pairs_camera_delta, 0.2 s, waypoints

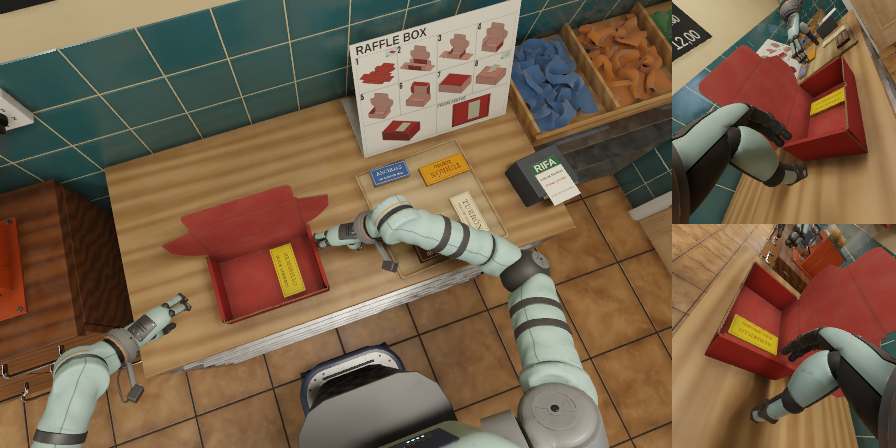R 8 49 908, -1 29 96, -100 -7 1, 72, tips 13 -3 104, 17 81 105, 3 81 105. L -321 188 838, 15 9 98, -58 82 2, 35, tips 12 -16 104, 18 -63 105, 3 -64 105. Base. Camera 1010, 1 -30 -95

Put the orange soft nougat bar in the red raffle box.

R: position x=+45 y=-22 z=+11 rotation rx=-0.6 ry=+3.1 rz=+8.5 grip=+1 thumb thumb_x=+0 thumb_y=-1 thumb_z=+0 index index_x=+0 index_y=+1 index_z=+0 middle middle_x=+0 middle_y=+0 middle_z=+0 | L: position x=+0 y=+0 z=+0 rotation rx=+0.0 ry=-0.1 rz=+0.0 grip=-1 thumb thumb_x=+0 thumb_y=+0 thumb_z=+0 index index_x=+0 index_y=+0 index_z=+0 middle middle_x=+0 middle_y=+0 middle_z=+0 | base forward=+0 left=+0 turn_left=+0.0
